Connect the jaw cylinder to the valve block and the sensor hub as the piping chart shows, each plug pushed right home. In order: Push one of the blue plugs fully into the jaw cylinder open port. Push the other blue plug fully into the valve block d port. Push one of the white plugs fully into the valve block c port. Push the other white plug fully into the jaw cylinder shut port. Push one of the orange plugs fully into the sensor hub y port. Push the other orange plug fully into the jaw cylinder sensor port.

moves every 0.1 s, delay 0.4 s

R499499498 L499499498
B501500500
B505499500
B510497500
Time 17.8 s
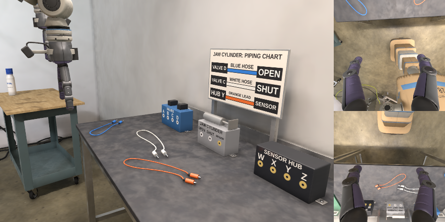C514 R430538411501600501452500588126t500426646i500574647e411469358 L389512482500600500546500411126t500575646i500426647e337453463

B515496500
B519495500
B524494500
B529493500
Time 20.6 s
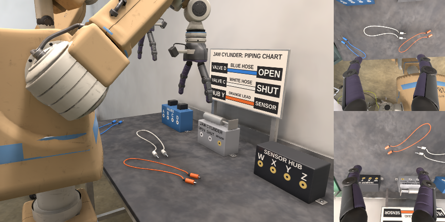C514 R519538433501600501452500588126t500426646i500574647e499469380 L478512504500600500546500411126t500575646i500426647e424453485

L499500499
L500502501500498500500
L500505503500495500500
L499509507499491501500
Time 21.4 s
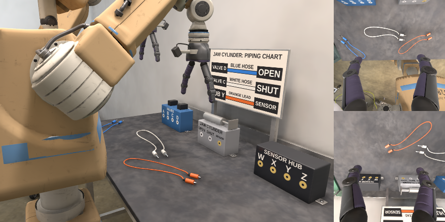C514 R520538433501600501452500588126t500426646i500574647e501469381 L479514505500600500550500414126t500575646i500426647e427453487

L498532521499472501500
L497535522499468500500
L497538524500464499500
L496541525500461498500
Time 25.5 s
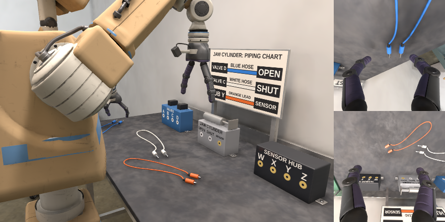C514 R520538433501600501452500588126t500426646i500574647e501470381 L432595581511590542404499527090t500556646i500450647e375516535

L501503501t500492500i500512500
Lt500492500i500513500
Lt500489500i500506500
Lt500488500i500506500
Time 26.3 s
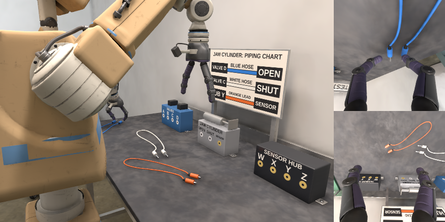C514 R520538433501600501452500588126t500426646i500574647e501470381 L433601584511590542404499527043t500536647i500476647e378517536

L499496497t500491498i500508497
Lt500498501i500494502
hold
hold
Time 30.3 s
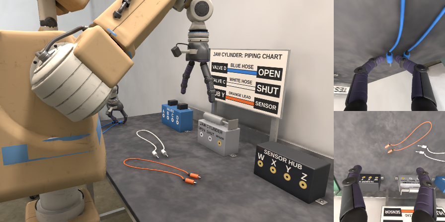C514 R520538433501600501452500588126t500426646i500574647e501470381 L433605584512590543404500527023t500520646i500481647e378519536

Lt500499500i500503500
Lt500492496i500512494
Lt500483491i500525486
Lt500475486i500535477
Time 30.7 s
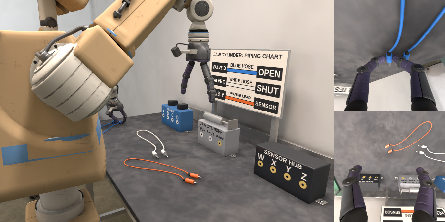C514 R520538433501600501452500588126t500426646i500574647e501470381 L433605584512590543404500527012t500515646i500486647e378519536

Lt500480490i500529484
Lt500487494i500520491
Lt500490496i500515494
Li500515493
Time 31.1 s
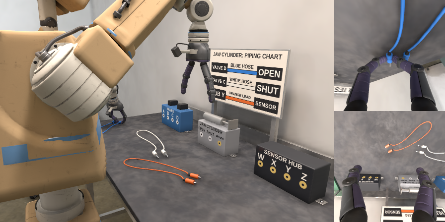C514 R520538433501600501452500588126t500426646i500574647e501470381 L433606584512590543404500527007t500512645i500489646e378519536

Li500516493
hold
hold
L500495499
L500491499
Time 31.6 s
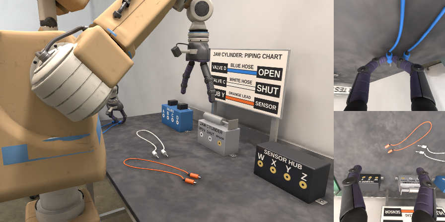C514 R520538433501600501452500588126t500426646i500574647e501470381 L433605584512590543404500527008t500513646i500488646e378519536

L499486498
L499483498
L500482499
L500482499
L499482499
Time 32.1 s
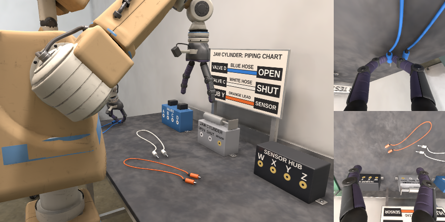C514 R520538433501600501452500588126t500426646i500574647e501470381 L433604584512590543404500528008t500513646i500488646e378518536

L499482499
L500485499
L500488499
hold
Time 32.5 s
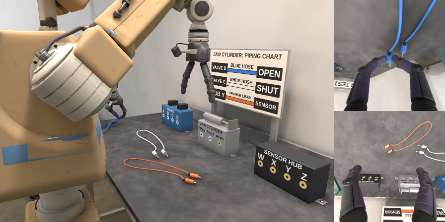C514 R520538433501600501452500588126t500426646i500574647e501470381 L433597584512590543404500528008t500513646i500488646e376517536

hold
hold
L506496493500502500500
L512495487500504500500
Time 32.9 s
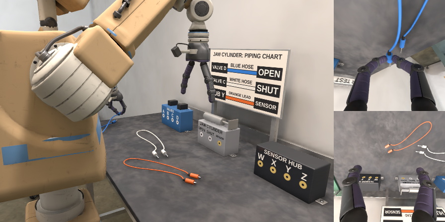C514 R520538433501600501452500588126t500426646i500574647e501470381 L433592584512590543404500528008t500513646i500488646e376516535

L520495480500506500500
L523496476500507501500
L525496474500508501500
L525495474499508500500
L526495474499508500500
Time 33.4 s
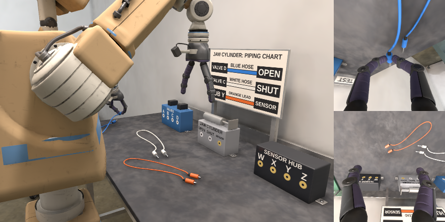C514 R520538433501600501452500588126t500426646i500574647e501470381 L436591582513590542405500530008t500513646i500488646e377516536

L526495473500508500500
L526495473500508500500e522494503
L526496474500508500500
L525496475500508500500
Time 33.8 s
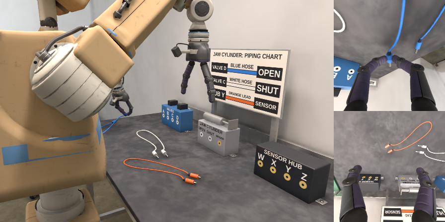C514 R520538433501600501452500588126t500426646i500574647e501470381 L446590573517590540408499540008t500513646i500488646e382515537

L525497473499508500500
L525496473499508500500
L525497474500508500500
L525498474500508500500
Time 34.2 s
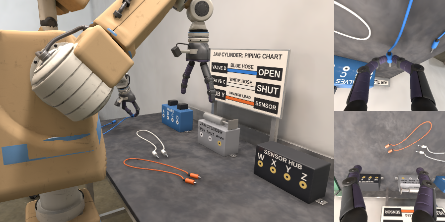C514 R520538433501600501452500588126t500426646i500574647e501470381 L457589562521590538413499550008t500513646i500488646e390513538

L524498474500508500500e525495497
Re498502503 L524498473500507500500
L525499472500507499500
L526499472499506499500
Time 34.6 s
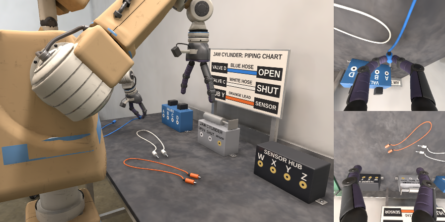C514 R520538433501600501452500588126t500426646i500574647e501470381 L467589552525590535420499559008t500513646i500488646e399512538

L524500473499506500500
L524499473500506500500
L523499473500506500500
L523500473500506500500
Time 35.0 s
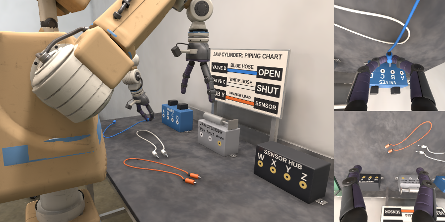C514 R520537433501600501452500588126t500426646i500574647e500469381 L478588541529590533426499568008t500513646i500488646e410510536

L524501471500507500500
L525500472500507499500
L526500472500507499500
L525501473500506500500
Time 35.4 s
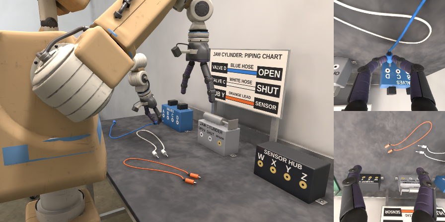C514 R520538433501600501452500588126t500426646i500574647e500470381 L487589530531590530432499573008t500513646i500488646e421510533

L523503475500506500500
L524502475500506500500
L525502475500506499500
L525502475500506499500
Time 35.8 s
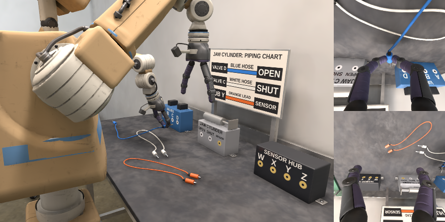C514 R520538433501600501452500588126t500426646i500574647e500470381 L498590519534590526440500580008t500513646i500488646e432510528

L526503477500505499500
L524504480500504500500
L521505483500503500500t500488495i500517492
L516505486t500489495i500515493e515502484
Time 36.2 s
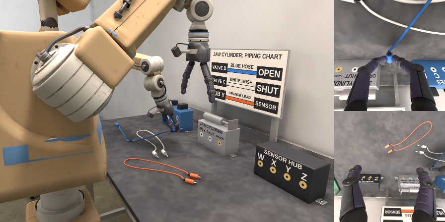C514 R520538433501600501452500588126t500426646i500574647e500470381 L508592509536590523446500584008t500513646i500488646e441512522

L512503489501502499500
L507500493
hold
hold
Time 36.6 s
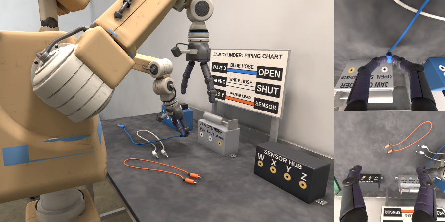C514 R520538433501600501452500588126t500426646i500574647e500470381 L518594501537590521451500587008t500513646i500488646e449514514

hold
hold
hold
L498499499
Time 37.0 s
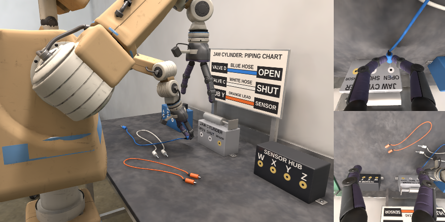C514 R520538433501600501452500588126t500426646i500574647e501469381 L522595498538590521453499588008t500513645i500488646e452514511

hold
hold
hold
L500498500
L502498501500499501500
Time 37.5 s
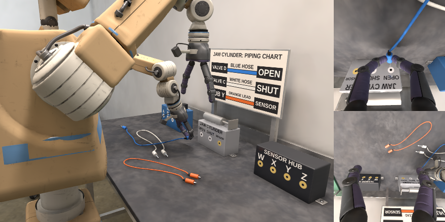C514 R520538433501600501452500588126t500426646i500574647e501469381 L521595498538590521453499588008t500513645i500488646e452514511

L504497502
L504497502
L504497503499500500500
L504497503
L504497503500499501500
L505497503
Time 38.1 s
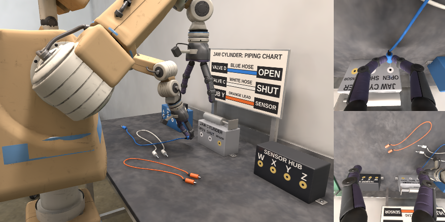C514 R520538433501600501452500588126t500426646i500574647e501469381 L522595499537590521452499588008t500513645i500488646e453514511

L504497502
L503498500
hold
hold
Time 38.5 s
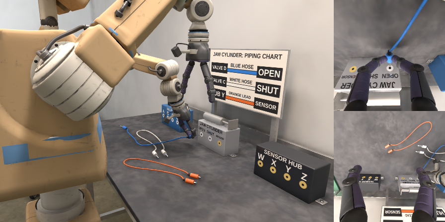C514 R520538433501600501452500588126t500426646i500574647e501469381 L524595501537591520452500588008t500513645i500488646e453514510

hold
hold
hold
L501499499
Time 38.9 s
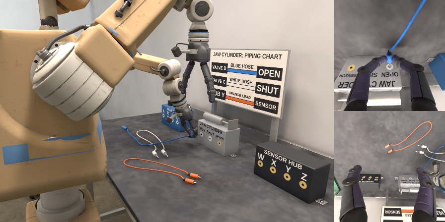C514 R520538433501600501452500588126t500426646i500574647e501469381 L526595501536591521452499588008t500513645i500488646e454514508

hold
L501499499
L501499500
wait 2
L500498499
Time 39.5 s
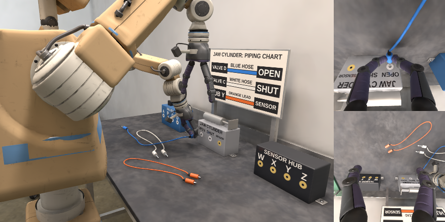C514 R520538433501600501452500588126t500426646i500574647e501469381 L527595501536591521452499587008t500513645i500488646e454514508

L500498500
L500498500
L500498500
L501498500
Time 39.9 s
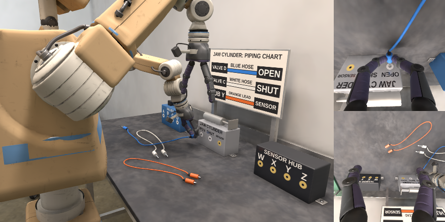C514 R520538433501600501452500588126t500426646i500574647e501469381 L527595502536591521452499587008t500513645i500488646e455514508

L501498500
L501498500
L501498500
L502498500
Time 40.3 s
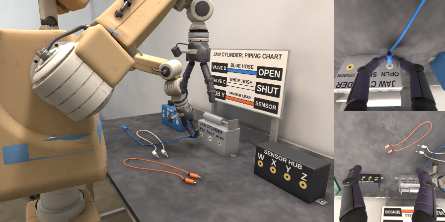C514 R520538433501600501452500588126t500426646i500574647e501469381 L527595502536591521452499588008t500513645i500488646e455514508

L503499501
L503499501
L503498501t500488495i500517492
L503498502t500486494i500521490
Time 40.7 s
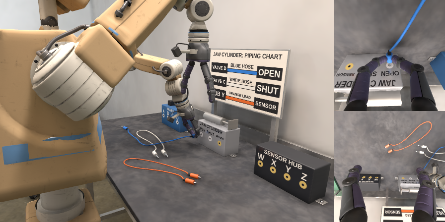C514 R520538433501600501452500588126t500426646i500574647e501469381 L528595503536591521452499587008t500513645i500488646e455514507

L498499499t500482491i500526486
hold
Lt500482491
hold
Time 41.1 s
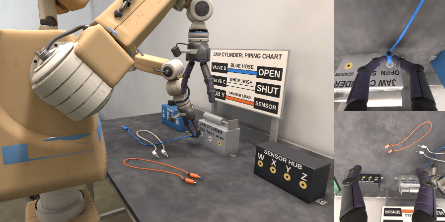C514 R520538433501600501452500588126t500426646i500574647e501469381 L529595503536591521452499588008t500513645i500488646e456514506

hold
hold
Lt500479489i500531482
L499498499t500476487i500534479
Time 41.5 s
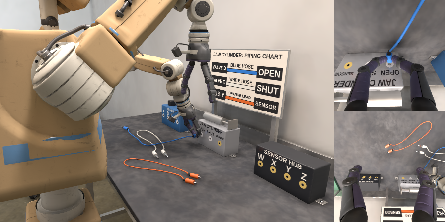C514 R520538433501600501452500588126t500426646i500574647e501469381 L530595503536591521452499588007t500512645i500489646e456514506

L500498499
L501498500t500478488i500532481
L502499501t500484492i500524487
L502499501t500489495i500517492
L502499501t500486494i500521490
L503499501500500500500t500483492i500524487
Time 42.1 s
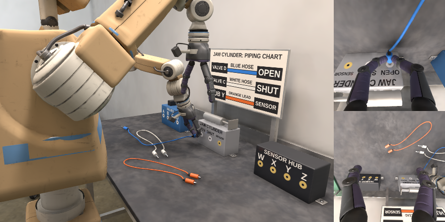C514 R520538433501600501452500588126t500426646i500574647e501469381 L530595503536591521452499587006t500512645i500489646e456514506

L503499501t500481491i500528485
L504499501t500478489i500531482
L504499501t500476487i500533480
L504499502
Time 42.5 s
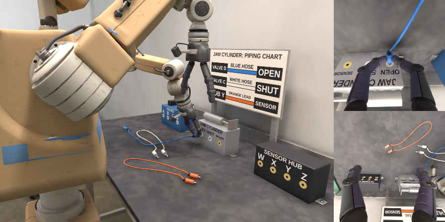C514 R520538433501600501452500588126t500426646i500574647e501469381 L530595504536591521452499588007t500512645i500489646e456515506

L505499502
L505499502
L505499502
L505499502
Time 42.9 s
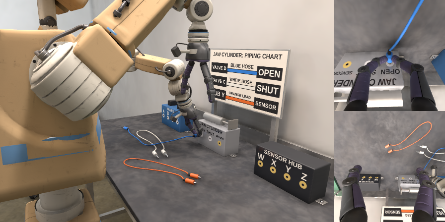C514 R520538433501600501452500588126t500426646i500574647e501469381 L531595504535591520452499588006t500512645i500489646e457515504

L505499502
hold
L504499501
L503499501
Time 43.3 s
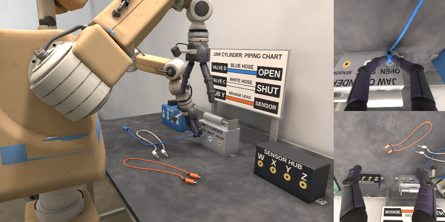C514 R520538433501600501452500588126t500426646i500574647e501470381 L532595504535591520452499588006t500512645i500489646e457515504

L504499501
hold
L504499501
hold
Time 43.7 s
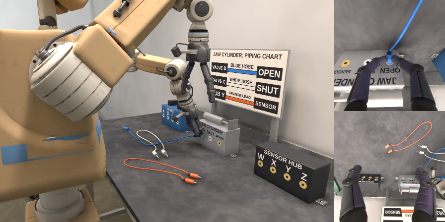C514 R520538433501600501452500588126t500426646i500574647e501469381 L532595505535591520452499588006t500512645i500489646e458515503

L503499501
hold
hold
hold
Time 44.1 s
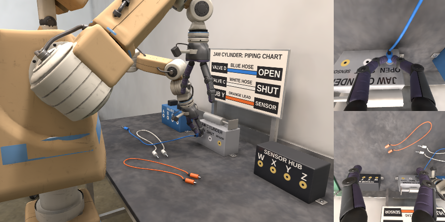C514 R520538433501600501452500588126t500426646i500574647e501469381 L533595505535591520452499588006t500512645i500489646e458515503

hold
L503499501
hold
hold
